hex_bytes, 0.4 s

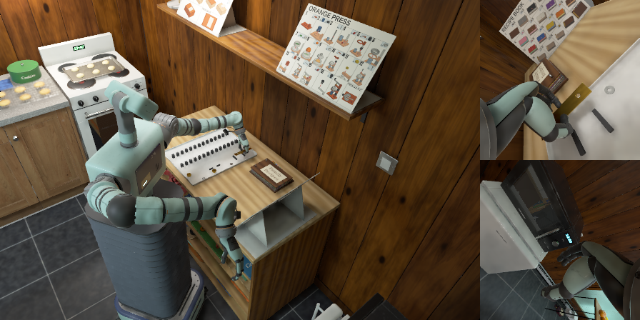R -2 992 628, -24 95 -18, 59 -1 -81, 55, tips 13 6 105, 18 73 105, 4 74 106. L 61 1338 1623, 0 100 0, -62 0 79, 8, tips 14 -24 90, 15 -52 91, 5 -38 53. Base. Camera 1391, 2 65 76, 100 -3 0

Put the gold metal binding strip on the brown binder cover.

80080080080080080051980080080080080080080080080079F5E07557FE7FF7D2FFF8027D07F68068247F580080D816800800800
